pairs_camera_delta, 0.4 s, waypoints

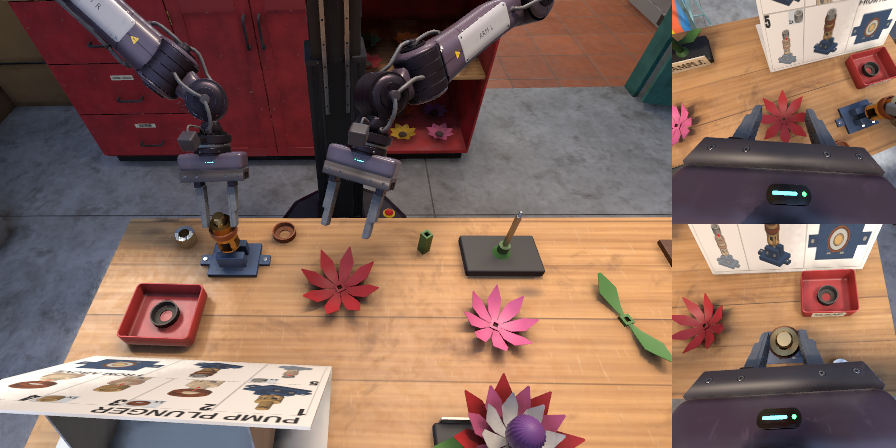R -212 -7 721, 4 97 23, -100 3 2, 40. L 18 0 648, -24 94 23, -91 -30 29, 61. Base. Camera 678, -4 -63 -77

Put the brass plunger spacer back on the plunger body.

R: position x=+0 y=+0 z=+0 rotation rx=-0.1 ry=+0.3 rz=+0.4 grip=+11 | L: position x=-1 y=+0 z=+0 rotation rx=+0.0 ry=+0.4 rz=+0.4 | base forward=+0 left=+1 turn_left=+0.0
